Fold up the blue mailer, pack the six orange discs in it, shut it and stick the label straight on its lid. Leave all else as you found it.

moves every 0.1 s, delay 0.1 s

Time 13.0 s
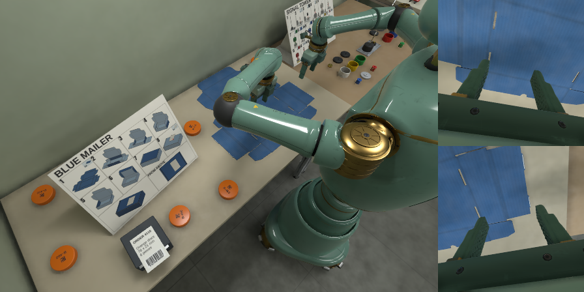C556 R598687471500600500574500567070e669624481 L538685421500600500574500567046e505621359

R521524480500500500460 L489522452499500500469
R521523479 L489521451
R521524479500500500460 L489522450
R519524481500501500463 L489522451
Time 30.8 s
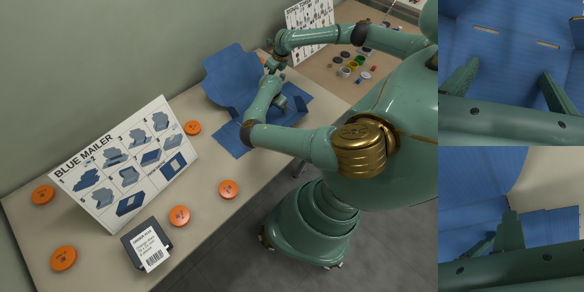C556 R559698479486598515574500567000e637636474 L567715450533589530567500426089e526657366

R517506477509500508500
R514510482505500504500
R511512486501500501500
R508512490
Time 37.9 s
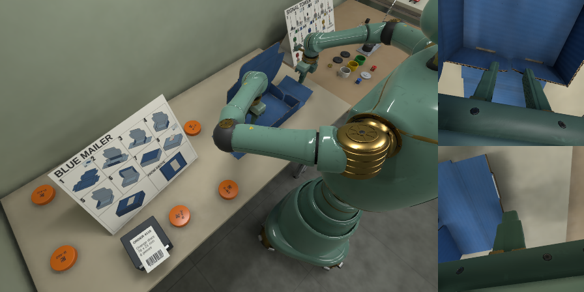C556 R599708484500600501572499569000e669637478 L530703415499600499570500429036e505637349

R512520515
R510533513
R505526507
R501510503
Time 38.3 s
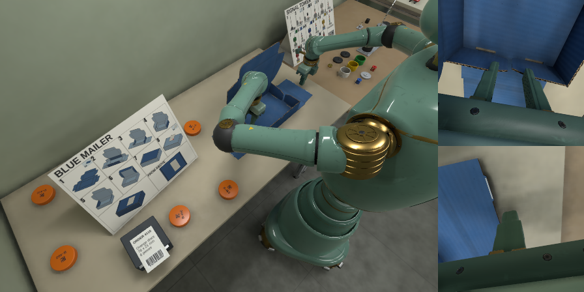C556 R603717489500600500572500569000e672640477 L530703415500600500570500429036e505637349

hold
hold
R493502494
R487502489
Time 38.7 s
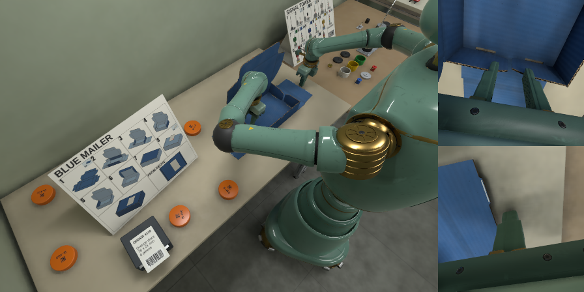C556 R603718488499600500572501569000e671641477 L530703415500600500570500429036e505637349

R489494491
R494483495499500500500
R492473493495500504500
R489469490491500508500e511485504
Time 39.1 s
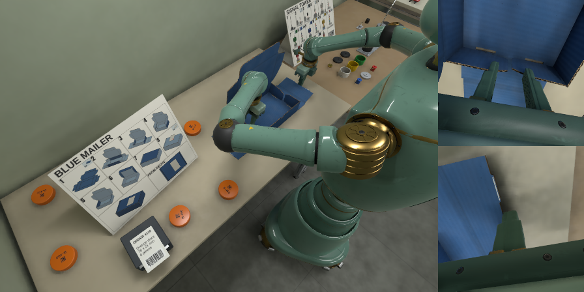C556 R600713486499600499572501569000e670640477 L530703415500600499570500429036e505637349

R483467484488500512500
R478469479487500514516
R476479478488500513500
R477491480489500511540
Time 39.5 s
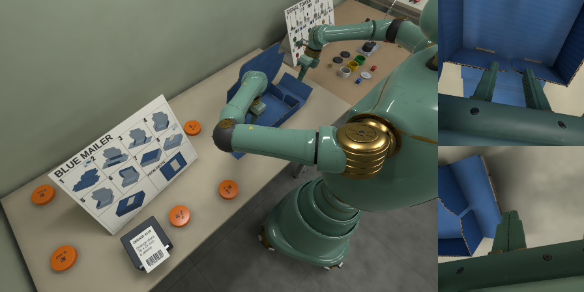C556 R594700479483597483570524567014e674635479 L530702415500600499570499429036e504637349

R481500483491500509526
R485503487492500508524
R487502489493500507500 L498512500501500501500
R487501489494500506500
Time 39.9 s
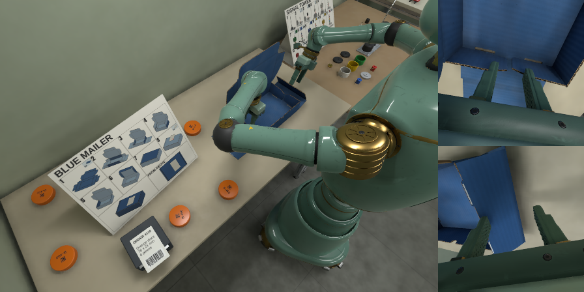C556 R587700472471591472566541563063e673638478 L530702415501600499570499428037e504637349

R484499486495499505500 L498512500
R480498483495500505500
R478502481494500506500
R478506481494500506500
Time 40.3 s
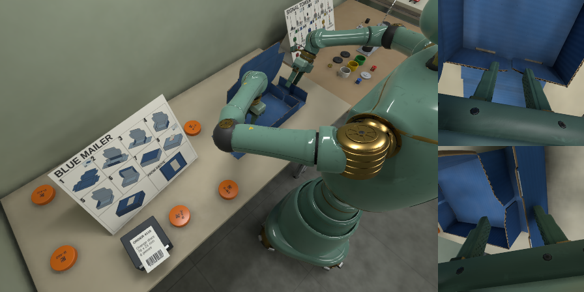C556 R580699466464587465562550560064e671641477 L530702415500600499570500428036e505637349

R479507481498500502500
R481505484503500497500
R486505489508500493500
R492507495512501490500
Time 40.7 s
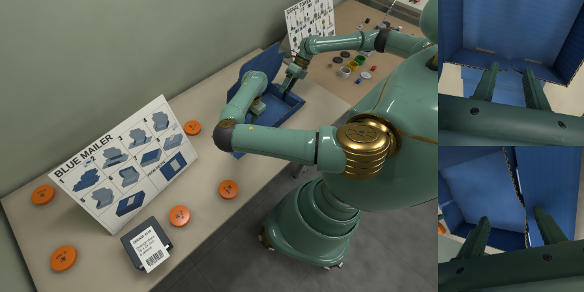C556 R572701458464587465562550560064e665644476 L530702415500600499570500428036e505637349

R494510497515502489500
R495512498516502491488
R496511501517502493500
R498510503517502496489
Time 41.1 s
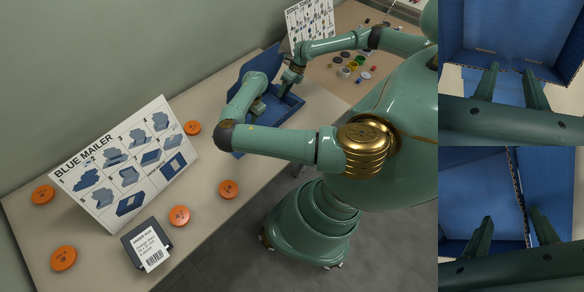C556 R572705458477597487569525567053e656641477 L530703415499600500570500428036e505637349

R500510506518502498500
R501511507519502499495
R501509507518501503500
R499509506517500507500 L498510499
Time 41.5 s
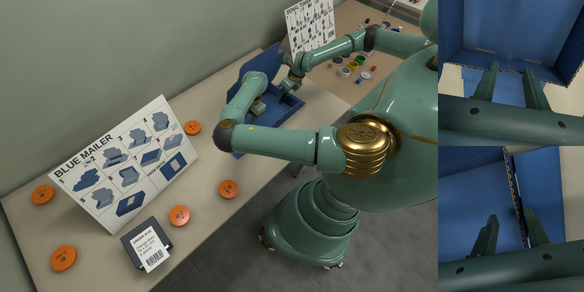C556 R572708460480597514572505570038e650641476 L530703415500600500570500428036e505637349

R499510506516500511500 L499508499
R498509505515501513497 L499504499
R498508505514500514500 L499501499
R498507505513500513500 L499499500
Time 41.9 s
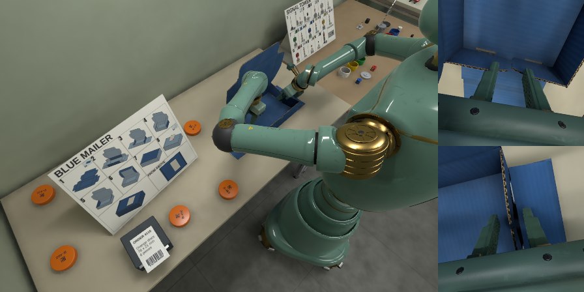C556 R571711462465587536572500570035e653647474 L530702415500600500570500429036e504637349

R500504503508500508500 L499499500
R500503501503500503500
hold
hold
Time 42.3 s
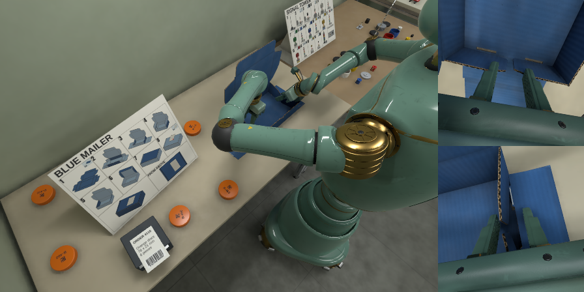C556 R571712463457579544571501570035e656651472 L529701416500600500570500429037e504636349

R504502504500500500481
R506502506500500500465e505495503
R506503504
hold
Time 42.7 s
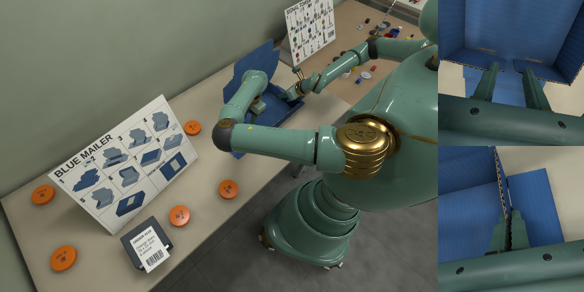C556 R572712464456578545571500570002e657650473 L529701415499600500570500429036e504636349

hold
R502505502499501499507
R502509503
R502513503
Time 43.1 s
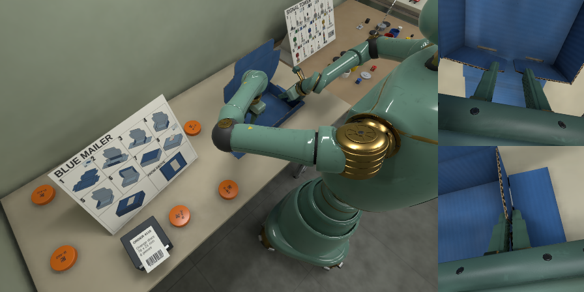C556 R572712464456578544572501570008e658650473 L529701415500600500570500429036e504636349

R501512502500500499500
R501512502
R502512502 L500502499
R502513502
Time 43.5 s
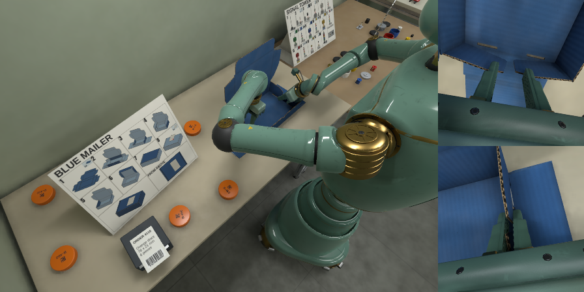C556 R572715464456579544571501570009e657651472 L529701415499600500570501429036e504636349

R502513502
R502513502500500499503
R502513503501501499500
R504513504503501498511
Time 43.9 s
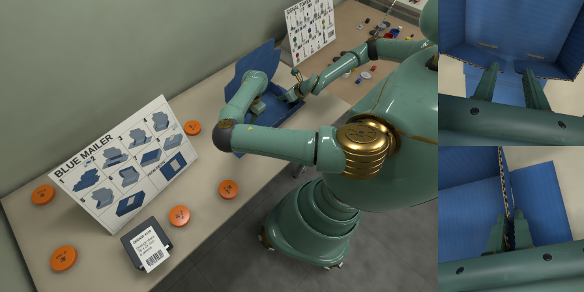C556 R572715464457579544571500570011e657651472 L529701415499600501570501429036e504636349

R504513505504501496500
R505512507505501495505
R506512508505501495500
R506511508504501495518
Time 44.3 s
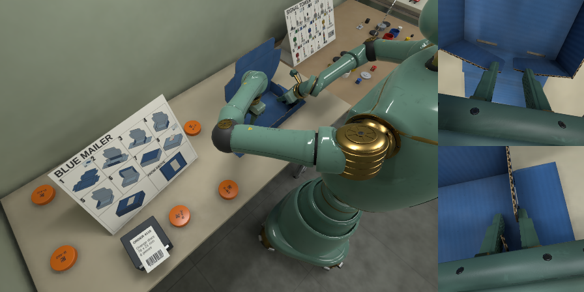C556 R572715464460579547571494570022e655652472 L529701415499600500570501429036e504636349

R504506506499501500500
R501501501493501505533
R502493501493501503500e508490506
R503487500495501499500
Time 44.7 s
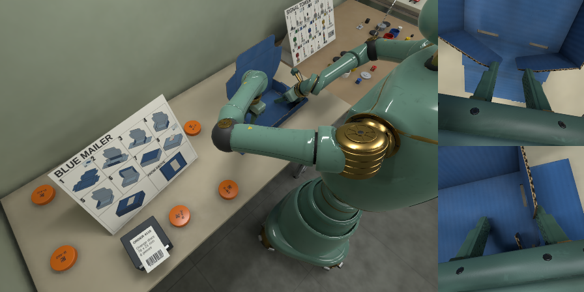C556 R572715465458579544571500570066e657651472 L529701416500600500570500429036e504636349

R501488500497500498500
R500495499
R500499500500500499500
hold
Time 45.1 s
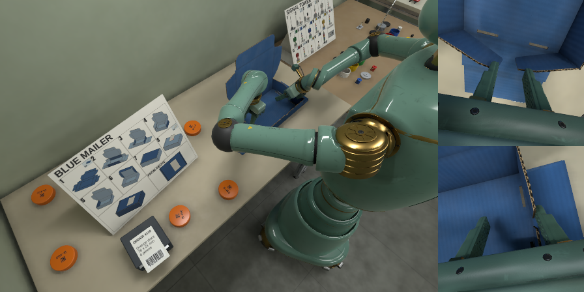C556 R573711465460582541571501570066e658648474 L529701416500600500570500429036e504636349

hold
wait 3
R501500499
hold
hold
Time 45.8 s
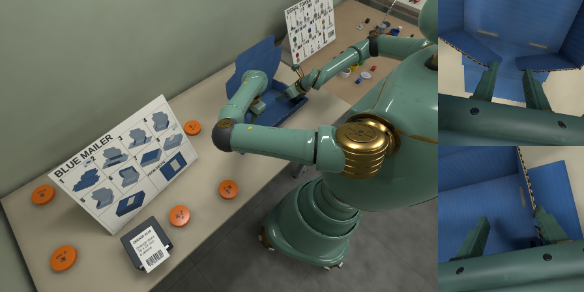C556 R573711464460582541571500570066e658648474 L529701415500600500570500429036e504636349

hold
R500501499 L502502503
R499502497500501500500 L505502506
R496503494 L507503508
R492502491 L507503509500501500500
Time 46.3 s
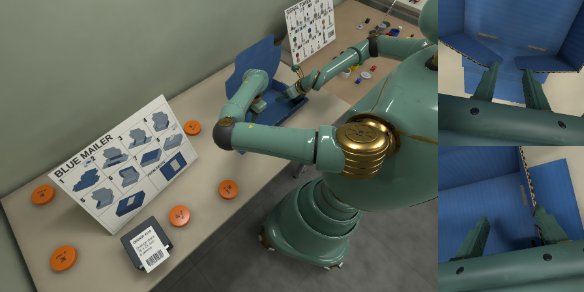C556 R573712464460582541572500569066e657648474 L531701417500600500570500429035e505636350

R490501491 L506504509
R490501491 L506504509
R494501495
L501505503
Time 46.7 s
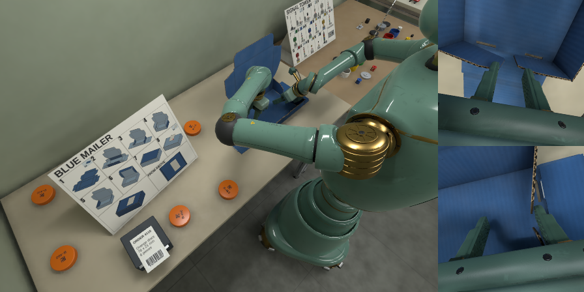C556 R569712460460582541572500569066e653650472 L533701420500600500570500428035e506636354

R499500500
hold
hold
hold
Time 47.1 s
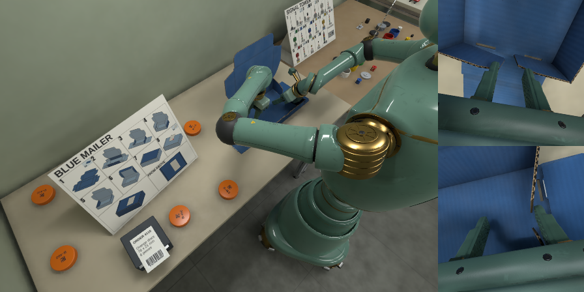C556 R569712459460582541572500569066e652651472 L534701421500600500570500428035e507636355

R500506507496501497500
R501511513493502494500
R505508515495501495500
R508503511
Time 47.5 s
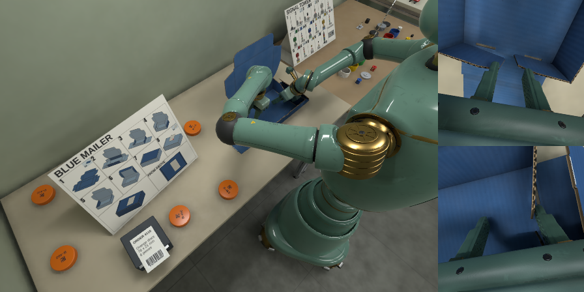C556 R569715463465586537573500568066e652650472 L534701421500600500570500428035e507636355

R507497507
R505494504
R504490503
R505488503e504490505
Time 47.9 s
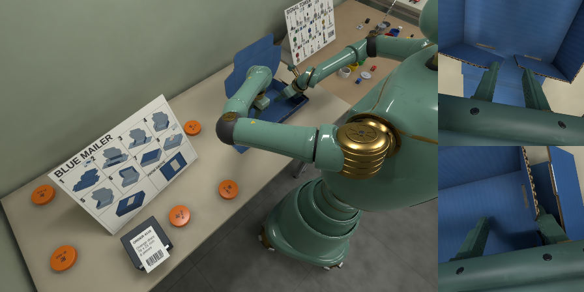C556 R572713465465587536573500568066e655648473 L534701421500600500570500428035e507636355

R507486505
R510486507
R512488509
R513491511
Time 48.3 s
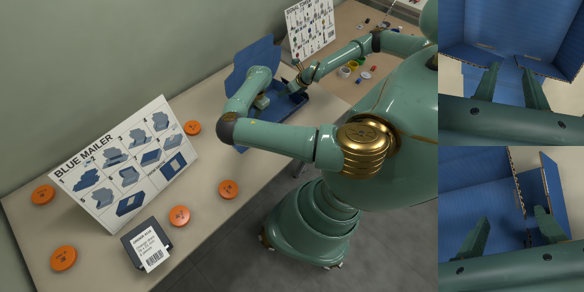C556 R576707468465586536573500568066e659644476 L534701421500600500570500428035e507636355

R514494513
R514496513
R509498509
hold
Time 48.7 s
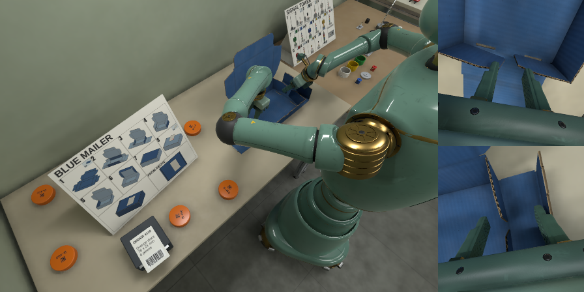C556 R582705473465586536573500568066e667640477 L534701421500600500570500428035e507636355

hold
hold
R501492498493500497500
R502483496485499495500
R501478495482498494500
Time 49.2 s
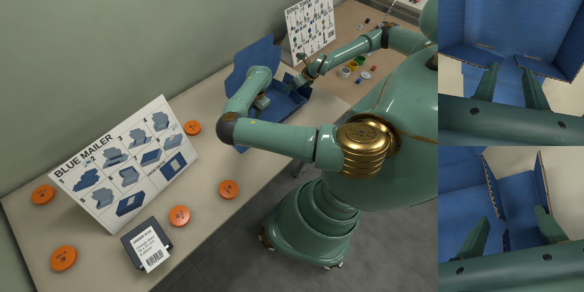C556 R582704472467588533573502568066e667639478 L534701421500600500570500428035e507636355

R502478495482498494500
R505481499482498494500
R508485503481498494540
R510489507481498495540
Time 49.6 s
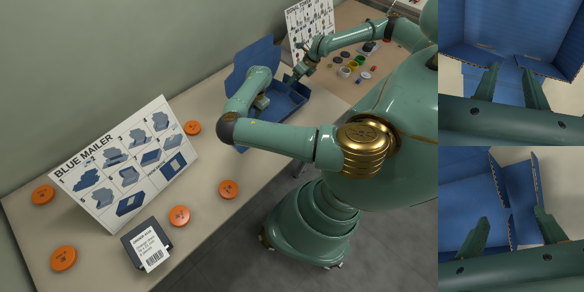C556 R584695471474596509572513568066e668632480 L534701421500600500570500428035e507636355

R511493509482498496536
R509502508484498501500
R506512506485499506500
R503522504487499509500
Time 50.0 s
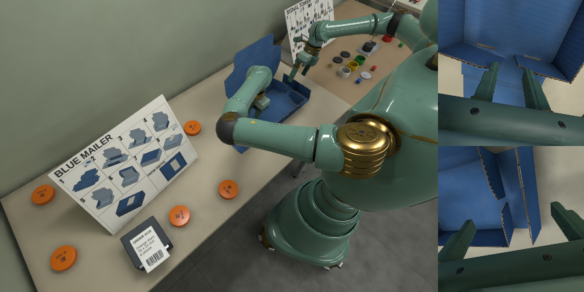C556 R588693473478596483570528565110e672630480 L534701421500600500570500428035e507636355

R499528502490500510500
R494532497494500508500
R491533493497500504500
R492524493
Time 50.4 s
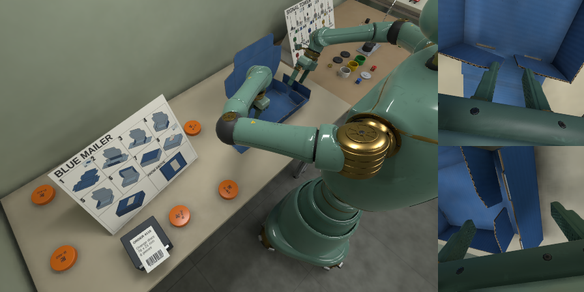C556 R588704474466589469565546560110e676637478 L534701421500600500570500428035e507636355

R494513494
R494504495
R494500495499500501500
R495494496496500505500
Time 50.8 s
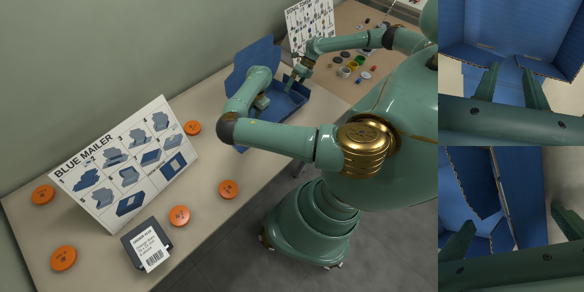C556 R585710471465588468565547560110e672642476 L534701421500600500570500428035e507636355

R496489497493501508500
R496483496491500510500
R495479494491500510500
R492478491494500507500e504495501
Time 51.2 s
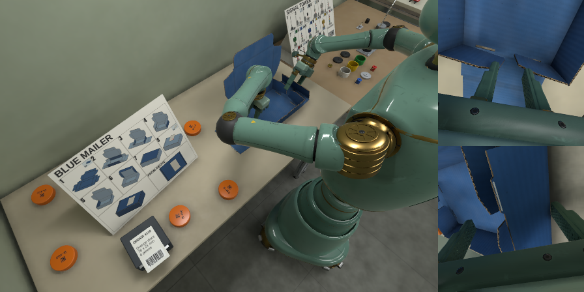C556 R584706470457581461560558555110e676642476 L534701421500600500570500428035e507636355

R489480489497500503486e496492504
R488484489e493495503
R488490490499500500476
R490497492502500497500
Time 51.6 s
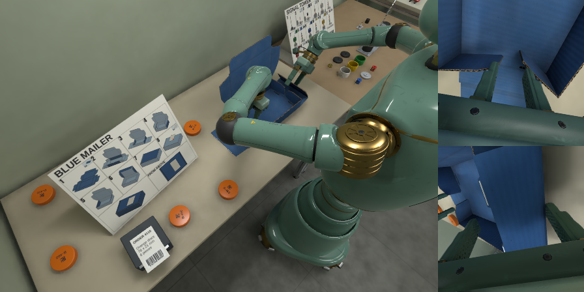C556 R580698466453577457557564552096e676640477 L533701421500600500570500428036e507636355

R492504492505499495486
R495507495507499493500
R498508498507500493500
R499504500505500495500
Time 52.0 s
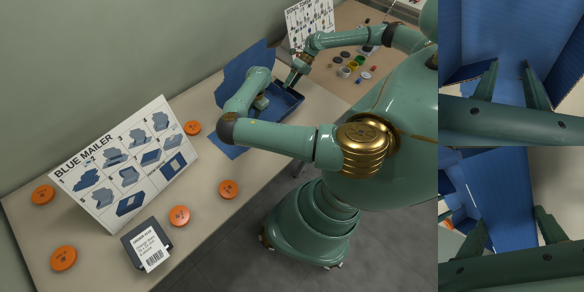C556 R577699463458582461561557556066e671639477 L533702421500600500570500428036e507636355

hold
hold
hold
hold
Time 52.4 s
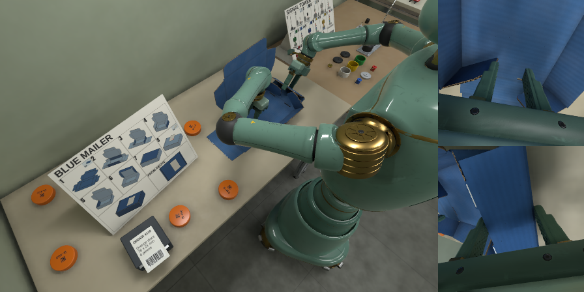C556 R577700463462586465563552558066e669638478 L533702421499600500570501428036e507636355

hold
R501500499
hold
hold
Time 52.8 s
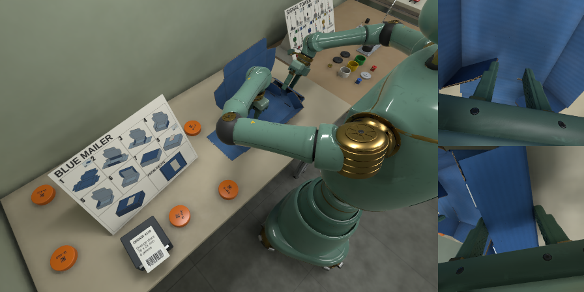C556 R577700463462586465563552558066e669638478 L533702421499600500570501428036e507636355

hold
R502502501500500500534 L500494499
R506501504 L500486499
R511486508502500498500 L501475502
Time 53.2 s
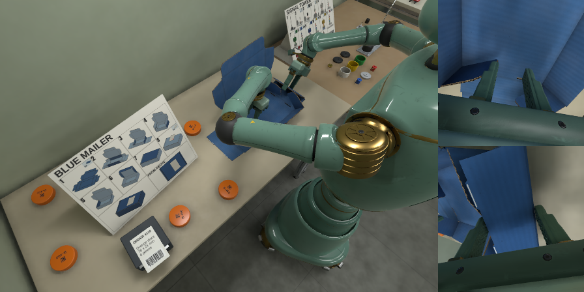C556 R578701464462586465563552558098e670638478 L533699421499600500570500428036e506635354

R515470511504501496500 L504468504500500500540
R510468512506501493500 L509470508500500500540
R501476511508501491500 L514479513500500500540
R489484508510500488500 L519490519499500500524
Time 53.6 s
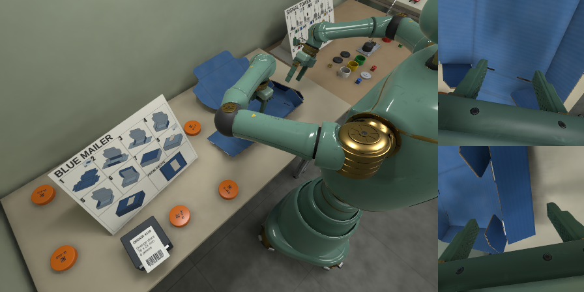C556 R582691468468590471567543560100e672632479 L536689423499600500570501428076e506629357

R483490507511500487500 L522498522
R479492506512500486500 L516500516
R479493506512500487460
R478492505512500487460
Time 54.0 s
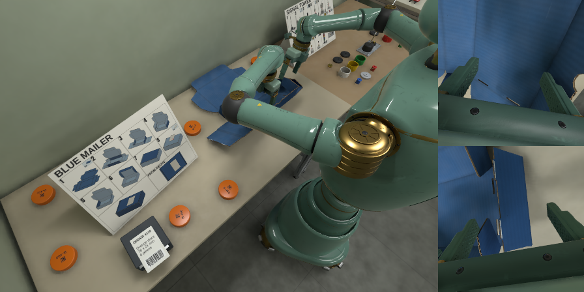C556 R575687472485598486573520565100e657626481 L543687431499600499570500428090e511627366

R480492505512500487460
R488494504508500492473
hold
hold
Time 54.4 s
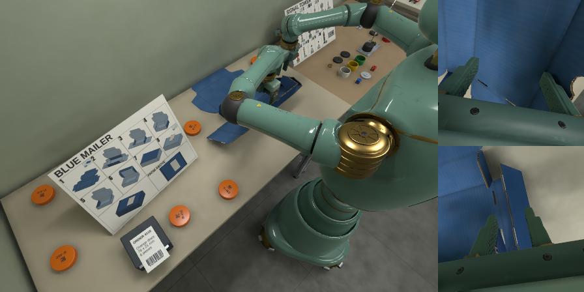C556 R568684474500600499575500566040e640620478 L542687431499600499570500428090e511627366

hold
hold
hold
hold
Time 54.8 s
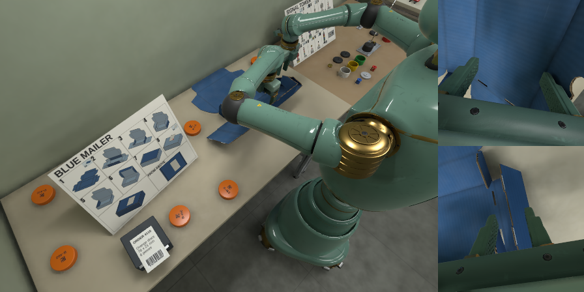C556 R568684474500600500575501566040e640620478 L543687431499600499570500428090e511627366

hold
L506500511505500495500
L513501521509500491500
L517502526511500489500
L518502526511501489500
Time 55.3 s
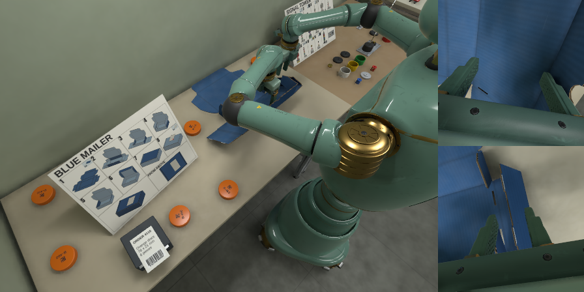C556 R568684474499600500575501566040e640620478 L546688436508599507569500428090e512632366

L518504526512501488500
L518505525512500488500
L519505525511500488500
L518506523511500490500
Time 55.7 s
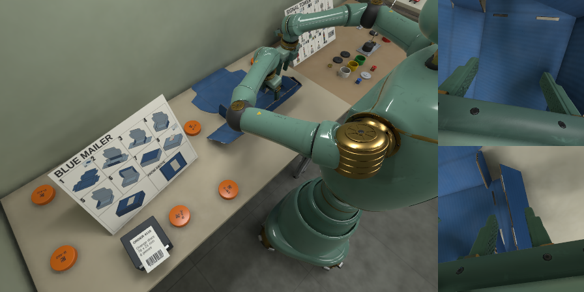C556 R568684474499600500575501566040e640620478 L552689446522595521569500427090e515638367

L513513513507500493500
L507519502
L506521495
L507521492
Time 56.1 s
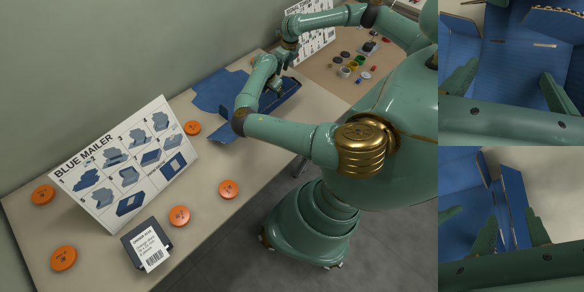C556 R568684474499600500575501566040e640620478 L557695452532590529569499427090e518645367

L507522492
R497500501500500500460 L507523493
R481504507500499500500 L506523494
R465508513500498500500 L504523495
